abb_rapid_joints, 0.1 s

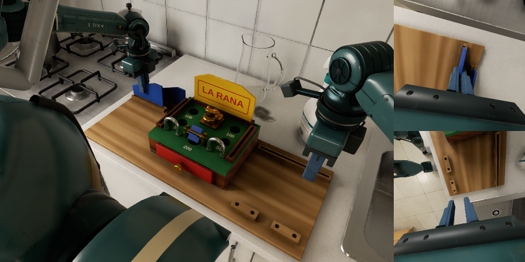R joints 93 63 -80 114 97 -102 -39, 405 -281 1119, 0 0 -100, 100 0 0, 22. L joints 95 39 -110 72 -81 75 -59, 562 279 984, 0 0 -100, 100 0 0, 5. Torso joints 477. Base. Camera 18 -277 1515, 61 39 -69, 55 -83 2
T_ROB_R: MoveAbsJ [93.3,63.3,-79.6,113.6,96.9,-101.8,-38.8], vmax, fine, tool0;
T_ROB_R: g_MoveTo 22.5;
T_ROB_L: MoveAbsJ [94.9,39.2,-110.3,71.9,-81.0,75.0,-59.1], vmax, fine, tool0;
T_ROB_L: g_MoveTo 5.2;
Set_torso [476.8];
Set_base [0.0,0.0,0.0];

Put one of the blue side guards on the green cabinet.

T_ROB_R: MoveAbsJ [93.3,63.4,-79.6,113.6,96.9,-101.8,-38.8], vmax, fine, tool0;
T_ROB_L: MoveAbsJ [98.1,39.6,-109.5,75.8,-80.5,77.8,-53.8], vmax, fine, tool0;
T_ROB_L: g_MoveTo 0.0;
Set_base [-0.1,0.0,0.0];
